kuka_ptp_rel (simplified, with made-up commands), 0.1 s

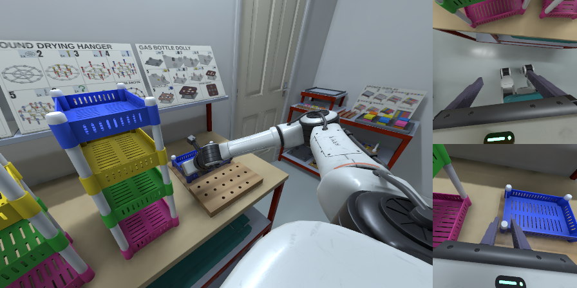R joints 93 73 -113 109 -143 48 75, 576 -419 73, 69 -16 -70, -22 -98 0, 34. L joints 100 36 -71 130 -67 103 -81, 281 117 232, 0 0 -100, 0 -100 0, 128. Torso joints 356. Base. Head -51 30. Camera 127 -70 531, 55 -67 -50, -77 -63 0

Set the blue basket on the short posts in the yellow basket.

R: PTP_REL {A1 0.82, A2 1.18, A3 0.50, A4 1.97, A5 0.66, A6 1.41, A7 -0.69}
L: PTP_REL {A1 0.02, A2 0.02, A3 0.03, A4 0.07, A5 0.03, A6 -0.01, A7 0.05}
